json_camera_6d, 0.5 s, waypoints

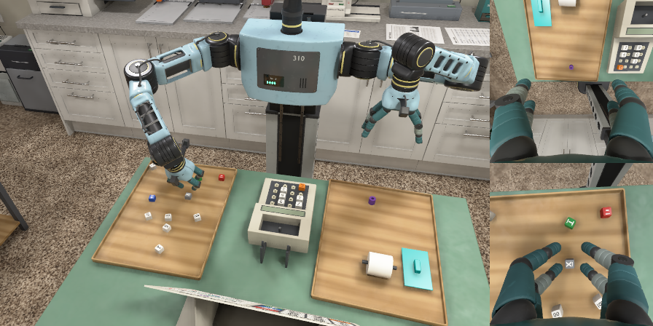R -178 58 1226, 15 41 90, 96 15 -22, 28, tips 19 -22 131, 19 22 131, -19 22 131, -19 -22 131. L 380 -81 998, 4 75 66, -97 -13 20, 112, tips 19 66 131, 19 -66 131, -19 -66 131, -19 66 131. Base. Camera 909, -4 -75 -66
{"right": {"position": [-0.178, 0.058, 1.226], "rotation": [0.223, -0.901, 0.372, 0.964, 0.145, -0.225], "gripper": 0.028, "thumb": [0.019, -0.022, 0.131], "index": [0.019, 0.022, 0.131], "middle": [-0.019, 0.022, 0.131], "ring": [-0.019, -0.022, 0.131]}, "left": {"position": [0.380, -0.081, 0.998], "rotation": [-0.240, 0.647, -0.724, -0.970, -0.131, 0.205], "gripper": 0.112, "thumb": [0.019, 0.066, 0.131], "index": [0.019, -0.066, 0.131], "middle": [-0.019, -0.066, 0.131], "ring": [-0.019, 0.066, 0.131]}, "base": [0.000, 0.000, 0.000]}

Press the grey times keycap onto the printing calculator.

{"right": {"position": [-0.180, 0.061, 1.230], "rotation": [0.239, -0.897, 0.371, 0.959, 0.159, -0.233], "gripper": 0.028, "thumb": [0.019, -0.022, 0.131], "index": [0.019, 0.022, 0.131], "middle": [-0.019, 0.022, 0.131], "ring": [-0.019, -0.022, 0.131]}, "left": {"position": [0.381, -0.081, 0.998], "rotation": [-0.240, 0.646, -0.725, -0.970, -0.131, 0.204], "gripper": 0.112, "thumb": [0.019, 0.066, 0.131], "index": [0.019, -0.066, 0.131], "middle": [-0.019, -0.066, 0.131], "ring": [-0.019, 0.066, 0.131]}, "base": [0.000, 0.000, 0.000]}
